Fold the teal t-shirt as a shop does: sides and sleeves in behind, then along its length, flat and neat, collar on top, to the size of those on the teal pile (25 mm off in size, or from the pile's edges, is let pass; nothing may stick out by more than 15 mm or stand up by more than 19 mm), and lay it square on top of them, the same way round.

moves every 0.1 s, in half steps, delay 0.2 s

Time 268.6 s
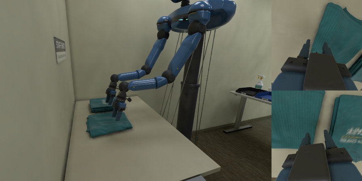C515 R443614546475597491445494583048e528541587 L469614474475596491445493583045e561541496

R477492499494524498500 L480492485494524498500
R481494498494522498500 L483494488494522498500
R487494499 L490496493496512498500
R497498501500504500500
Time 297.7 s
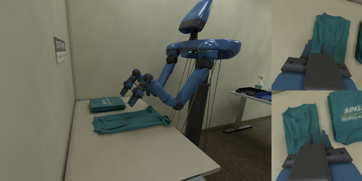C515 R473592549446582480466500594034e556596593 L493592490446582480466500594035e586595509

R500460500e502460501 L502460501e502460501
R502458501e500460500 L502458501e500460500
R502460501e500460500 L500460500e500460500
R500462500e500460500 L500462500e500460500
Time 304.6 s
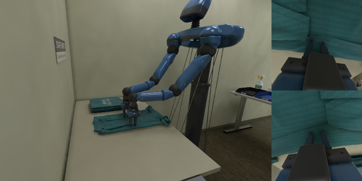C515 R485641538500600500406500466028e548566583 L500641498500600500594500534028e578569509

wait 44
R499504502500500500495 L501506498500500500496
hold
hold
hold
hold
R500504500
R500504500501500498496 L500506500500500500495
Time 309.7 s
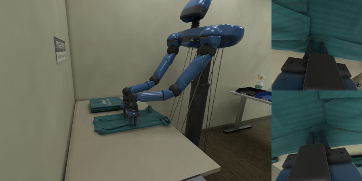C515 R485641538499600500406499466023e548566584 L500641498500600500594500534024e578569509

hold
hold
R498504499500500500496 L500506500501500498496
L498506499
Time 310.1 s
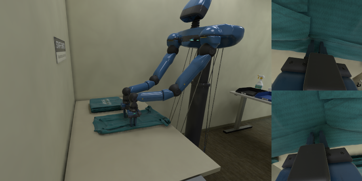C515 R485641538500600500406500466020e548565583 L500641498500600500594501534020e578569509

hold
hold
R498504499500500500495 L500506500500500500495
hold
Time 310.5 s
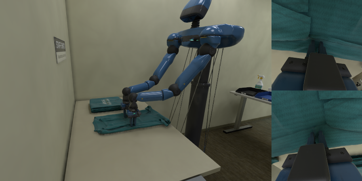C515 R484641538500600500406500466016e548565583 L500641498500600500594500534016e578568508

hold
R500504500500500500497 L501506498500500500497
L499506497500500500497
R498506499 L499506497500500500497
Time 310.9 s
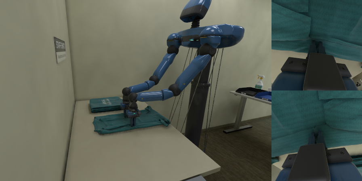C515 R484641538500600500406500466012e548565583 L500641498500600500594500534012e578568508

hold
hold
R499504502500500500497
L500506500500500500503
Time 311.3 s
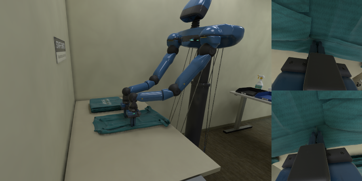C515 R484641537500600500406500466008e547565583 L500641498500600500594500534009e577568508

R498506499
hold
hold
R500506500500500500508
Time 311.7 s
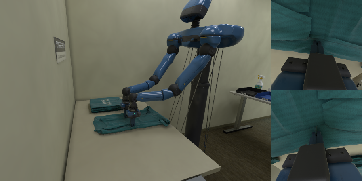C515 R484641537500600500406500466005e547565583 L500641498500600499594501534004e578568508

R500506500500500500490 L501506498501500498495
hold
L498506499
hold
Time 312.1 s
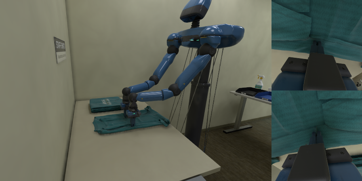C515 R484641537499600500406499466005e547565583 L500641498500600500594500534004e577568508

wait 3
L501506498
hold
hold
R500502500 L500504500
R500498500 L501498498
R499494502 L501492498
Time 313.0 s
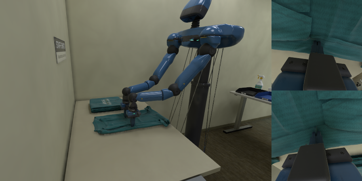C515 R484641537499600500406499466004e547565583 L499641498500600500594500534002e577568508

R499488502 L502488501
R500484500 L502486501
R500484500 L502486501
R500490500 L500488500
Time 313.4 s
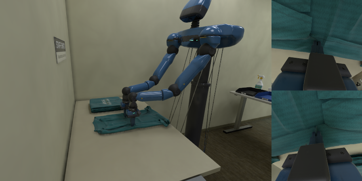C515 R484640537500600500406499466004e548566583 L499639498500600500594500534002e578568508

hold
hold
hold
hold
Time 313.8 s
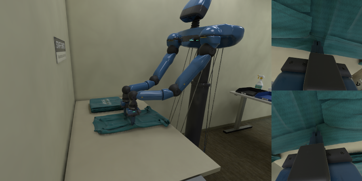C515 R484637537499600500406499466004e548566584 L500637498500600500594500534002e578568508

R503498499498500499500 L498498504502500501500
R503498497496500498500 L499498508504500502500
R502500494496500498500 L498500510506500502500
R502500494494500498500 L497500512506500502500
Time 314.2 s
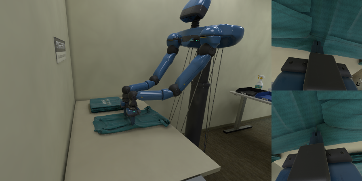C515 R484637537500600499406499466004e548566584 L499637498500600500594500534002e578568508

R503500493493500497500 L494498513507500503500
R503500493493500497500 L494498513507500503500
R503502493493500497500 L496500514507500503500
R504502491493500497500 L496502514507500503500
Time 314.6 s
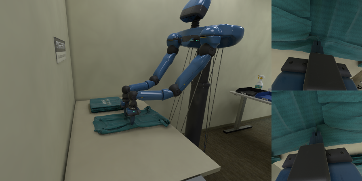C515 R484637536502600495406500466004e548566584 L498637501498600505594500534002e578569508

R503502493493500497500 L496502514507500503500
R503502493493502497500 L496504514508500501500
R503504493493502497500 L497506512508500501500
R503506493494500498500 L496504509507500503500
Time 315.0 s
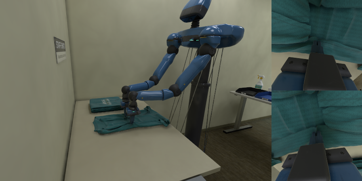C515 R485638534504599489406500466004e548566585 L497637504496599510594500534002e578569508

R502506494494500499500 L499504508506500502500
R502504496 L498504506504500502500
R503502499498500499500
L500500500
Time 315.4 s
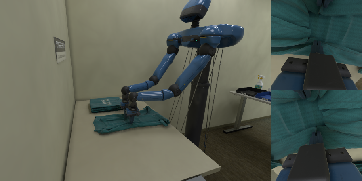C515 R485639532505599485406500467004e548566585 L497639506495599516594500534002e578568508

hold
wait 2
R500504500 L502504501
R500506500500500500515 L502510501500500500514
R501506498500500500505 L504508502500500500508
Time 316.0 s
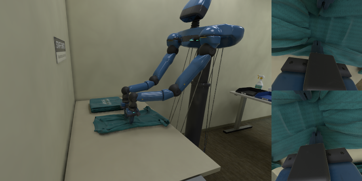C515 R486639532505599484406500467004e548567586 L496639506494598516594500534002e578568508

R503504499500500500517 L504504502500500500520
R506502502 L506504502
R507502503500500500521 L506504502500500500530
R507500503 L506502502
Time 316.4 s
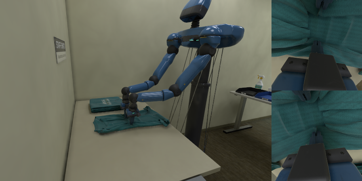C515 R486640532505599484406500466011e548566585 L497640506494599516594500534002e578569508

R508500501500500500525 L506500502500500500505
R506496501 L506496502
R506490502 L506490501
R506476502503500499500 L506474501
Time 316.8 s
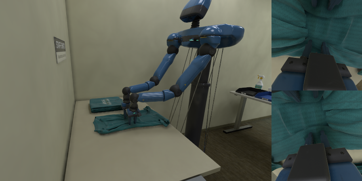C515 R487640533505599484406499466034e550568586 L498640507494599516594500534033e580570508

R507462503504500500500 L506458501496500498500
R513446510506500502500 L515446500494500498500
R522442520507500503500 L525444498493500497500
R521456527 L531458494
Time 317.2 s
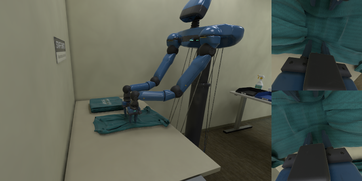C515 R489635533505599486406500467034e551569587 L499635507494599515594500534033e582571509

R518474529 L534476493496500498500
R517482536504500500500 L535486489
R518482538 L538486488496500498500
R522480540504500502500 L542486490
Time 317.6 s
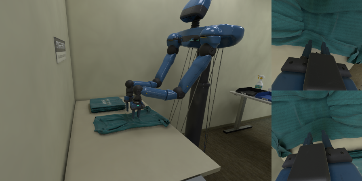C515 R493625539503599489406499467034e557573591 L506626506496599511594501534033e587574510

R526482542 L547486492496500498500
R528484545504500500500 L551486494497500497500
R528486545 L553488493497500497500
R530488546504500502500 L555490493496500498500
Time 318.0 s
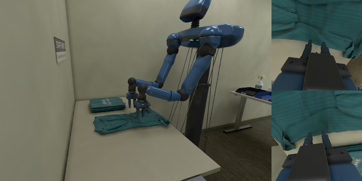C515 R498621548502600491406499467034e562577596 L515622503496600508594501534033e595578510

R532492547504500502500 L554492495496500498500
R537496546504500500500 L556496496496500498500
R539498545 L559500495
R540502544504500502500 L558502497496500498500
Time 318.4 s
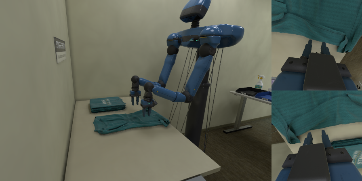C515 R504619558502600494406499467034e570581602 L527620502497600506594500534033e605582511

R540504544 L557502499
R541504542 L556502501
R542506540503500499500 L555504500499500497500
R542508540504500500500 L554506502
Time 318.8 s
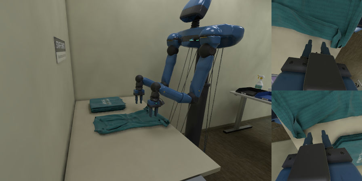C515 R513619568501600496406499467034e579584608 L540620501498600503594501534033e617585513

R540508539 L554506502498500499500
R539510536502498501500 L552508501496502498500
R538510534 L549508502
R537512531502500501500 L547508503498500499500
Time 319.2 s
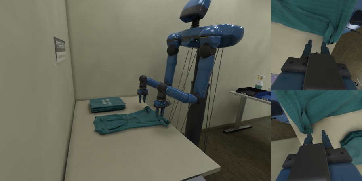C515 R523620577501600498406500467034e590586614 L552621502499600502594500534033e628586515

R536512529 L544510504
R535512524503500499500 L540510504498500499500
R529510519 L532508503
R515506511502500501500 L519504502
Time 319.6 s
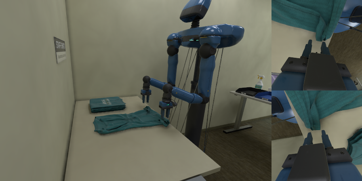C515 R531623584500600499406500466034e600586619 L563623502499600501594500533033e639586517

R505502504 L506502501
hold
hold
R493510497 L496510498500500500504
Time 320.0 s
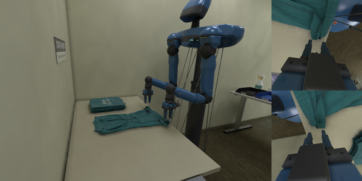C515 R535624587500600500406500466034e604585622 L568624503499600500594501533033e644585518

R484522497500500500504 L493522495
R477526497 L492528494
R476526494 L492528494
R478524495 L493526495
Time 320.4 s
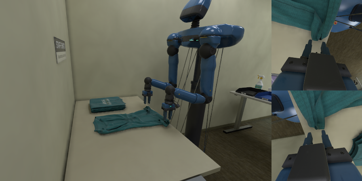C515 R533627586500600500406500466034e603585621 L567627502500600500594500533038e644585518

R485524495500500500505 L493526495
R493526497 L494528498
R499528497500500500497 L498530499500500500503
R500528500 L500528500
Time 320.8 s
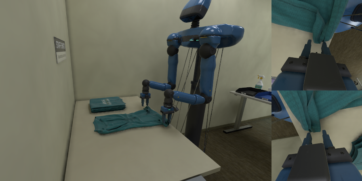C515 R528633585500600500406500466039e600586619 L565633501500600500594500533037e643585518

R500524500 L500524500
R502520501499500502507 L500518500
R500514500 L502514501500500500503
R500510500500500500500 L500510500500500500495
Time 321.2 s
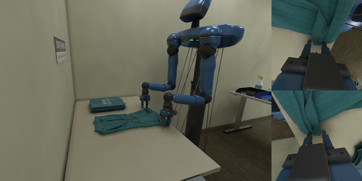C515 R528639585500600500406500466036e600586619 L565640501500600500594500533037e643585518

R500506500 L500506500
R500504500
hold
hold
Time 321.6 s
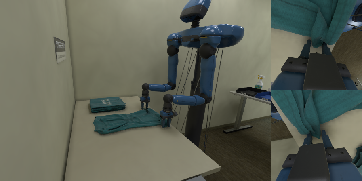C515 R528642585500600500406500466036e600586620 L565642501500600500594500533041e643585518

hold
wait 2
R500502500500500500495 L500502500498500499495
hold
L500502500
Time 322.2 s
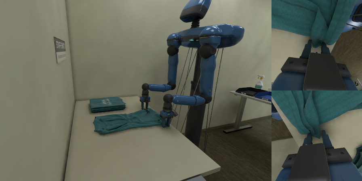C515 R528642585500600500406500466036e600586620 L565642501500600501594500533036e643585518

R500502500500500500505
hold
hold
R498502499502500501495 L500502500499500502496
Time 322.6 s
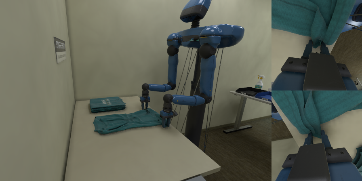C515 R528642585500600500406500466031e600586620 L565642501500600500594500533031e643585518

L498502499
R496502500500500500490 L496502498500500500490
R496502500 L494502498500498500490
R494502498500500500490 L494502498500498500495
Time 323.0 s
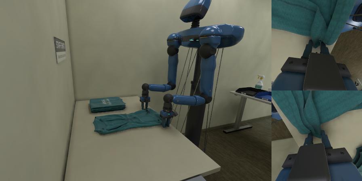C515 R528642585500600500406500466031e600586619 L565642501500600500594500533029e643585518

R496502498500500500496 L496502498
R496502498499500502490 L496502498500500500492
R496502498 L496502498
R496502498500500500497 L496502498500500500496
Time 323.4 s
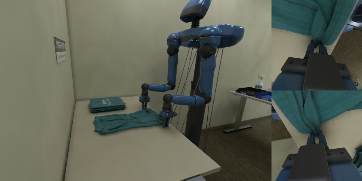C515 R527642585500600500406500466012e599586619 L564642501500600500594500534017e642585518

R496502498 L496502498
R496502498502500501497 L496502498500500500497
R496502498 L496502498
R496502498 L496502498
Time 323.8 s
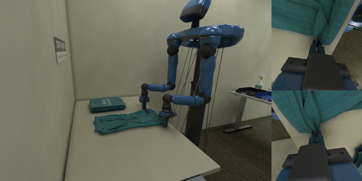C515 R526642584500600500406500466004e599586619 L563642500500600500594500534004e641585518

R496502498 L494502498
R496502498
hold
L498502499
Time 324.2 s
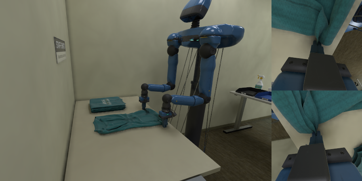C515 R526642584499600500406500466004e598586619 L562642500500600500594500534004e640585518

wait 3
R499500502 L500500500
R501492503 L502492501
R504484502 L504484502
R508476501 L507476503
